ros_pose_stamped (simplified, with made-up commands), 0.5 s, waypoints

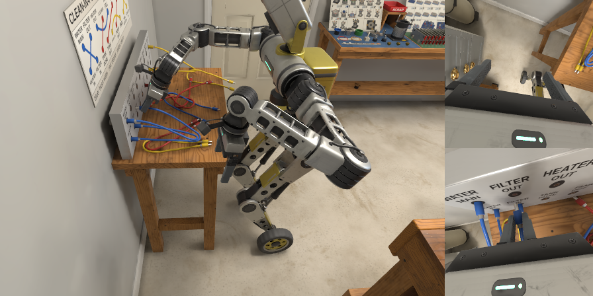R 580 -14 940, 53 -4 -85, -7 -100 0, 15. L 337 380 1012, 20 0 -98, 0 -100 0, 110. Base. Camera 442 920 1590, -14 -71 -69, -99 15 4
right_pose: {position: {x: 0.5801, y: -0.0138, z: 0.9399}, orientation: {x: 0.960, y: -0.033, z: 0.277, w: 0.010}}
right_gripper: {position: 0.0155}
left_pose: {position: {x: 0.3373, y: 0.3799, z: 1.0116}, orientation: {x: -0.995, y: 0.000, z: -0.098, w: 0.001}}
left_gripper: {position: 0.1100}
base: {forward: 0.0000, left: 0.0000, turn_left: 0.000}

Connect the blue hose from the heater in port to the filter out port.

right_pose: {position: {x: 0.5838, y: -0.0139, z: 0.9397}, orientation: {x: 0.960, y: -0.034, z: 0.277, w: 0.010}}
right_gripper: {position: 0.0003}
left_pose: {position: {x: 0.3372, y: 0.3799, z: 1.0116}, orientation: {x: -0.995, y: 0.000, z: -0.098, w: 0.001}}
